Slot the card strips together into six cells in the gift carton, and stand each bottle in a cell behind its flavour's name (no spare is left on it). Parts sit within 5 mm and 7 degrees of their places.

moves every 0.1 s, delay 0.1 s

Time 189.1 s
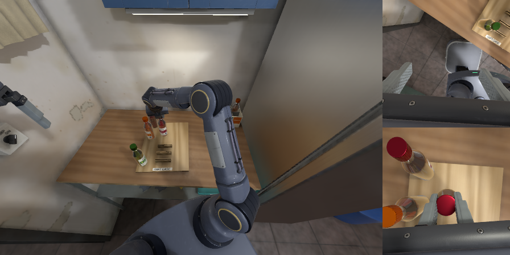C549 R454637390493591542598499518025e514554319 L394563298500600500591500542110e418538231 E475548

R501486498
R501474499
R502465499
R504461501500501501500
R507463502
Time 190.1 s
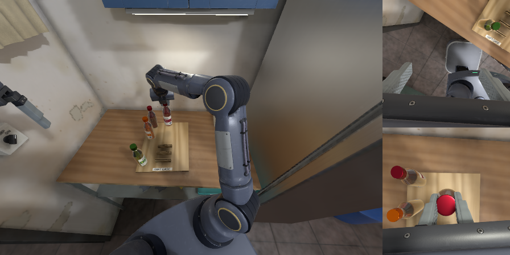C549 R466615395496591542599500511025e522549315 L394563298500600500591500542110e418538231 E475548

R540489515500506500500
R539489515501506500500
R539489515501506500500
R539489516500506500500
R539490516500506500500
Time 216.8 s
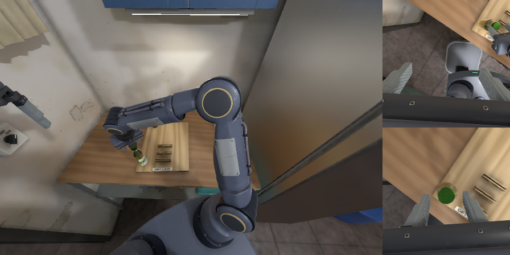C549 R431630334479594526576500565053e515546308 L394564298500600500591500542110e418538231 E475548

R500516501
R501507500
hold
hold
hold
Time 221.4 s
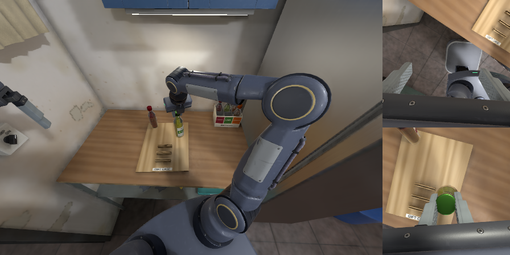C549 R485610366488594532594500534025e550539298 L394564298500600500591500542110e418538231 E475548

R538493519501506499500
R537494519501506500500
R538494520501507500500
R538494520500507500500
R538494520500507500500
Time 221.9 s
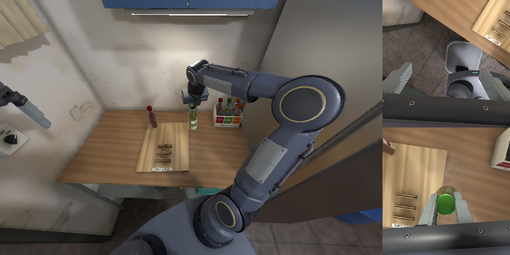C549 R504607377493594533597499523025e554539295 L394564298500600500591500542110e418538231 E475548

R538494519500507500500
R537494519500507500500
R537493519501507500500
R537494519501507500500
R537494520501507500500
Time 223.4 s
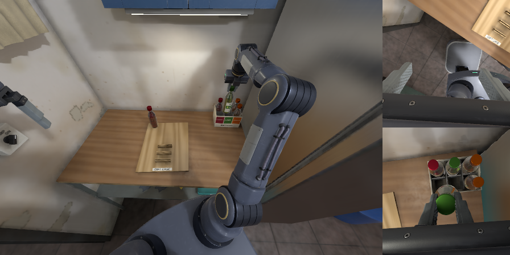C549 R559604410504594533600499491025e556548312 L394564298500600500591500542110e418538231 E475548

R517511507501503499500
R508511502
R503509500500501500500
R500504498
hold
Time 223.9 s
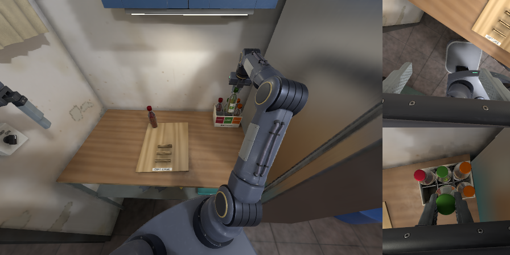C549 R567610415505594534599499486025e557551317 L394564298500600500591500542110e417538231 E475548

hold
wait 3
R499498499
R498497498
hold
hold
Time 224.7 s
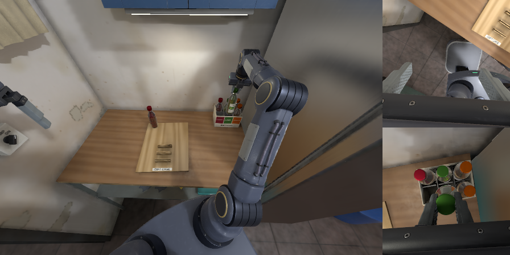C549 R567610415505594534599499486025e557551317 L394564298500600500591500542110e417538231 E475548

hold
R500499500
R500501500
R500503500
R500505499
R500507499
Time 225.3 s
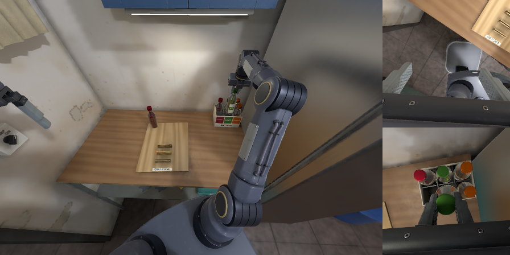C549 R567611415505594534599499487025e557552317 L394564298500600500591500542110e417538231 E475548

R500509499
R500510499
R500509499
R500507498
R500505498
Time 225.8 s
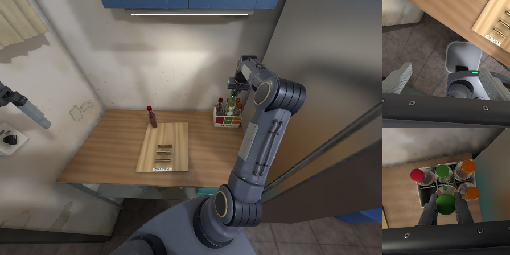C549 R567617416505594534599499486025e557552318 L394564298500600500591500542110e417538231 E475548

R500504498
hold
R499499499
hold
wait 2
R500501498
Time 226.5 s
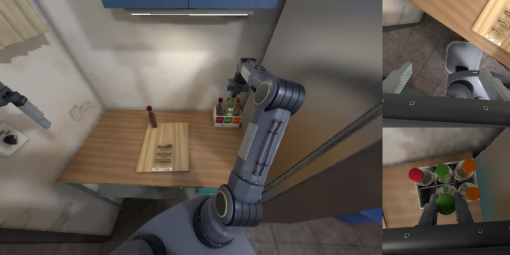C549 R567619416505594534599499486025e558553318 L394564298500600500591500542110e417538231 E475548

R500505498
R501511498
R500516498
R500519499
R500520499
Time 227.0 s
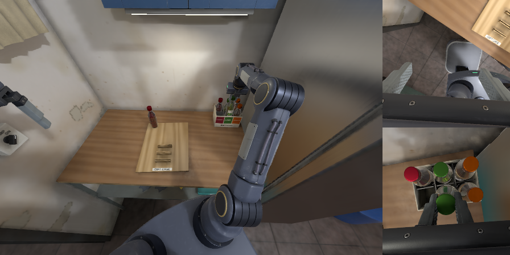C549 R567625416505594534599499486025e558553319 L394564298500600500591500542110e417538231 E475548

R500521498
R500521497
R500519498
R500516498
R499510498
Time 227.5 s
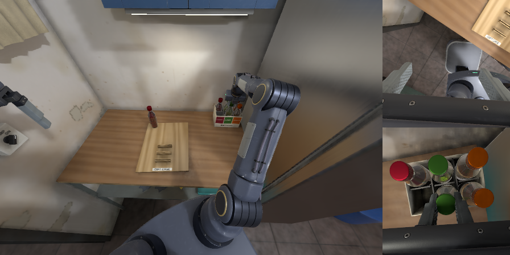C549 R567636415505594534599499486025e558555321 L394564298500600500591500542110e417538231 E475548

R499505498
R500501498
hold
hold
hold
R500500499500500499519
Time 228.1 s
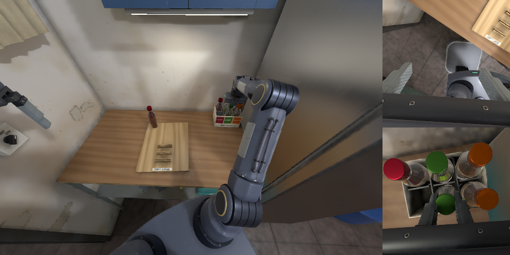C549 R567639415505594534599500486025e558556322 L394564298500600500591500542110e417538231 E475548

hold
hold
R500500499
hold
hold
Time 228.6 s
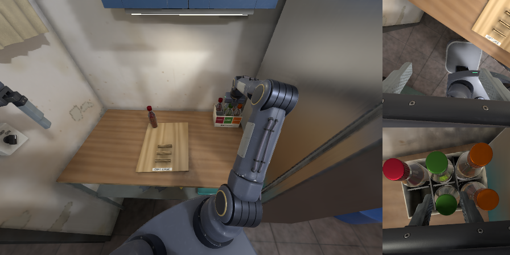C549 R567640416506594534599499486044e558556322 L394564298500600500591500542110e417538231 E475548

hold
hold
R499492498
R498484496
R498472494
R497466492
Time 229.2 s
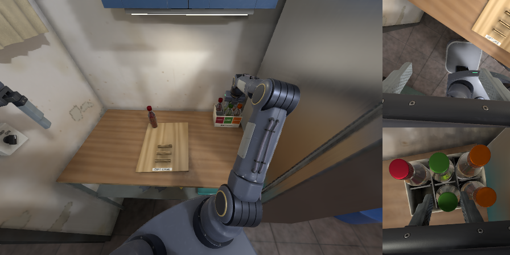C549 R566636415506594534599499487044e558555321 L394564298500600500591500542110e417538231 E475548

R493463493500499500500
R487466493500498500500
R475478494500496500500e498494491
R463489494501495501500
R457497495501494501500
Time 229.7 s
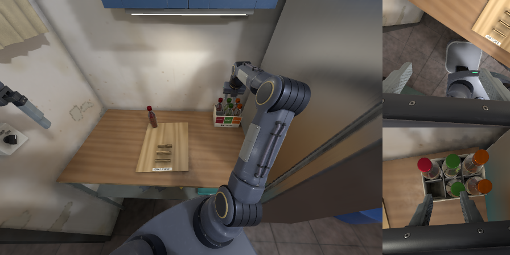C549 R558621412504594534600499491044e557550315 L394563298500600500591500542110e417538231 E475548

R454499495501493500503
R453500495501493500500
R453500495501493500500
R453499496501493501500
R452498496501493501500
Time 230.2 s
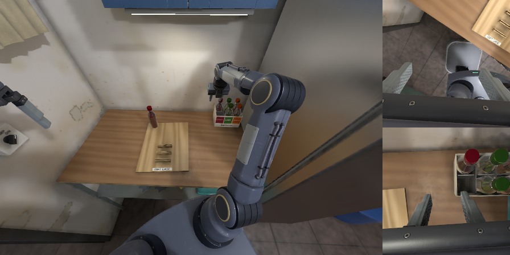C549 R538621410500593536600499501047e552548314 L394563298500600500591500542110e418538231 E475548

R454498496501493500500
R453499496500493500500
R454500496500493500500
R454499496501493501500
R452499495501493501500
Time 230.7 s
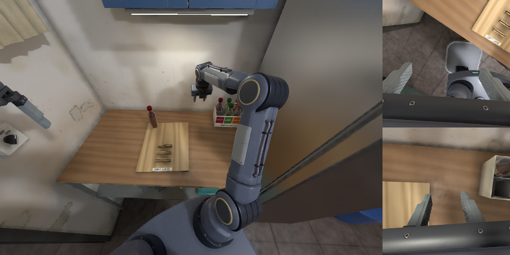C549 R511620409495593537599499515047e545549317 L394563298500600500591500542110e418538231 E475548

R453499495501493501503
R452500496501493500500
R453499497501493500500
R453499497501493501500
R453498497501493501500
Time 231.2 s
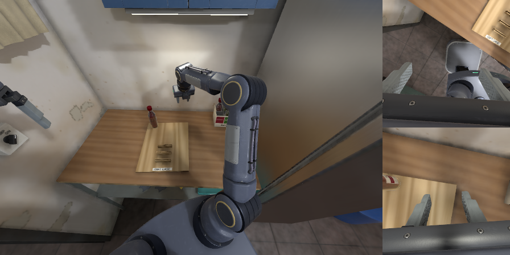C549 R486620408490592537596500527050e535551321 L394563298500600500591500542110e418538231 E475548

R455499497502493500500
R453499496502493500500
R455499495501493501500
R454498494501493501500
R453499495501493501500
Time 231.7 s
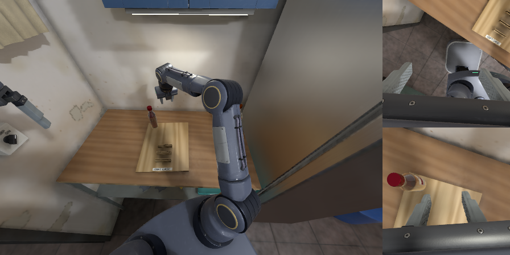C549 R464620407485592537593500537050e523556325 L394564298500600500591500542110e418538231 E475548

R453499496501493500500
R455501497501494500500
R456504496501494501503
R467514499501495501500
R479525503
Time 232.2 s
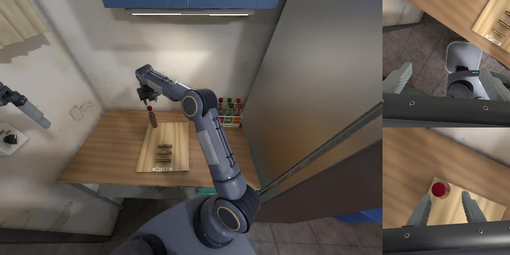C549 R440621405480591536588500548050e507565328 L394564298500600500591500542110e418538231 E475548

R490532506
R496532506
R500524504
R501516502
R501506500
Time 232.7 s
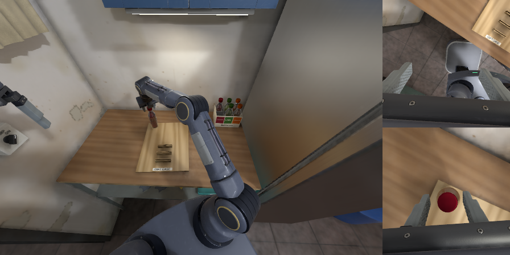C549 R434636408479591536587500550053e502573331 L394564298500600500591500542110e418538231 E475548

R501502499500499500500
hold
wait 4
R502500499
hold
hold
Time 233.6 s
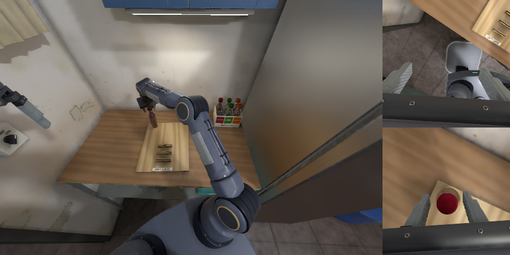C549 R434637408479591536586500551053e502574332 L394564298500600500591500542110e418538231 E475548

hold
R502499500500500500487
R502499500500500500460
R502499499500500500460
R501499499500500500460
R501499499500500500465
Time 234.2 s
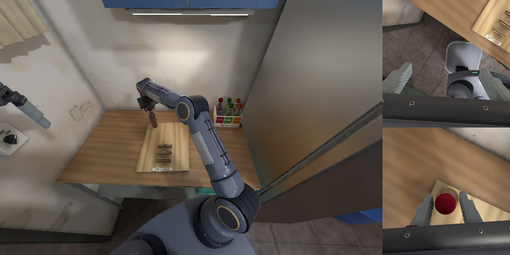C549 R434637408479591536586500551034e502574332 L394564298500600500591500542110e418538231 E475548

hold
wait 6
R501493499
R501486499
R502475499
R504468499501501501500
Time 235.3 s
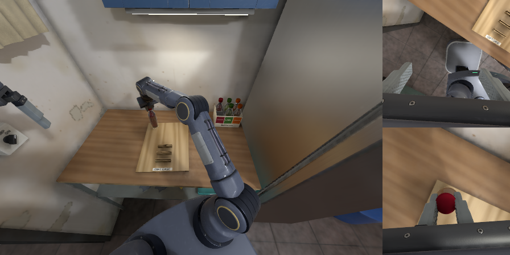C549 R434635408479591536586500551025e502573331 L394564298500600500591500542110e418538231 E475548

R512467499501502501500
R521471499501504500500
R531478500500505500500
R538482500500506500500e527481497
R542485501500507500500
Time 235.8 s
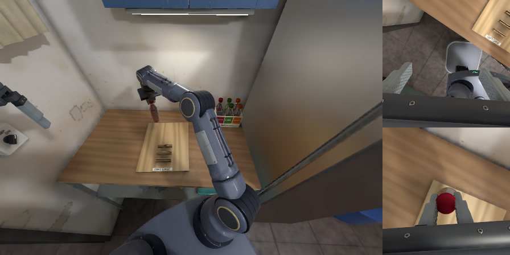C549 R441622408481591537588500547025e507566329 L394564298500600500591500542110e418538231 E475548

R542485502500508500500
R540486502500508500500
R541487501500508500500
R541488500500507500500
R542487500501507500500
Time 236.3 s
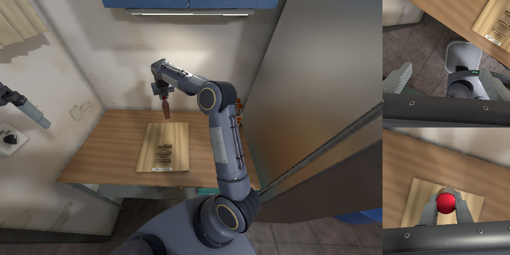C549 R462615409486591539594500534025e521557325 L394563298500600500591500542110e418538231 E475548

R541487499501507500500
R541487499500508500500
R542487499500508500500
R541487500500507500500
R541486499500507500500
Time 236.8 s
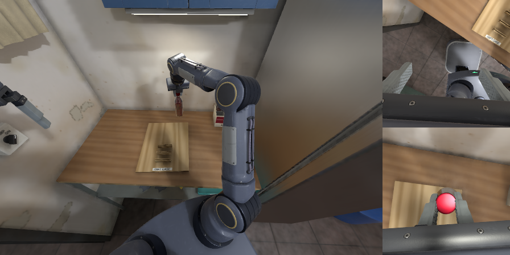C549 R482610409491591541597500523025e532550319 L394563298500600500591500542110e418538231 E475548

R541487499500507500500
R541489500500507500500
R541492501500507500500
R542495502500507500500
R542497502501506500500
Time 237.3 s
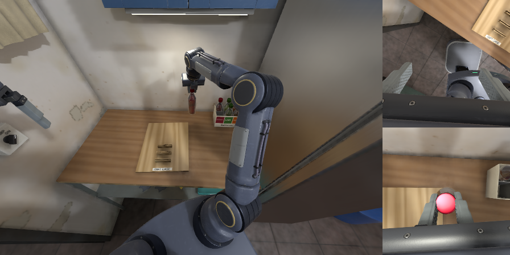C549 R502605409496591542599500510025e541547314 L394563298500600500591500542110e418538231 E475548

R543498503500506500500
R542499503500505500500
R541499504500505499500
R540498504500506499500
R542498505500506500500
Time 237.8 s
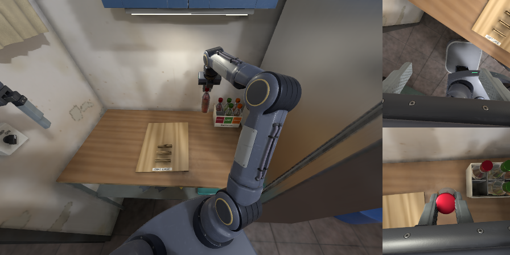C549 R524605411500591542600500500025e548546312 L394563298500600500591500542110e418538231 E475548

R541499505500505500500
R540499504501506500500
R537500503501506500500
R528505502500504499500
R519510501500502499500
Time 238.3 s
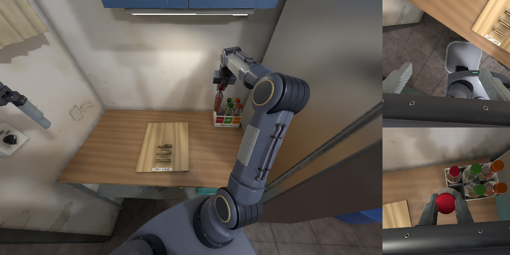C549 R546605414505591542599500489025e552547312 L394563298500600500591500542110e417538231 E475548

R509511500500501500500
R504508498
R501504498
hold
hold
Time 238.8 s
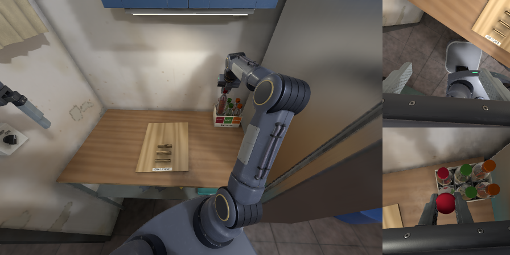C549 R552610415506591541599499487025e553548313 L394563298500600500591500542110e417538231 E475548

hold
hold
hold
R499498498
R498498498
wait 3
R501498499
R501499500
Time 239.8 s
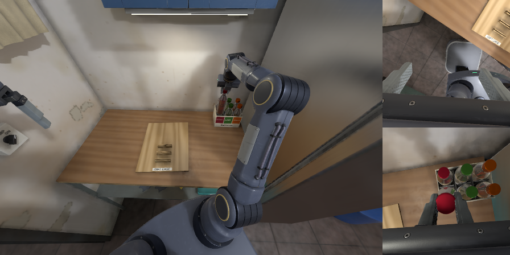C549 R551611415506591541599499487025e553548313 L394563298500600500591500542110e418538231 E475548

R501502501
R501504501
R501506500
R501507499
R500507499
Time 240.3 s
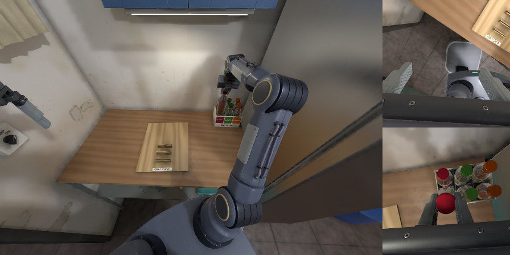C549 R552612416506591541599499487025e553548314 L394563298500600500591500542110e418538231 E475548

R500507499
R500506499
R500505498
R500502498
R500501498
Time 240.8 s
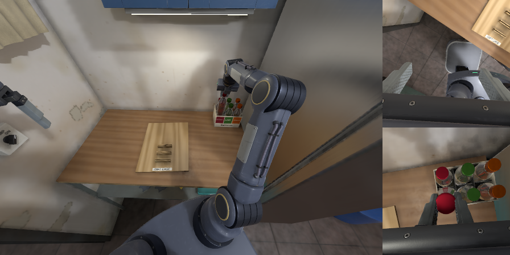C549 R552617416506591541599499487025e553549315 L394563298500600500591500542110e418538231 E475548

hold
hold
hold
R500501498
R500505498
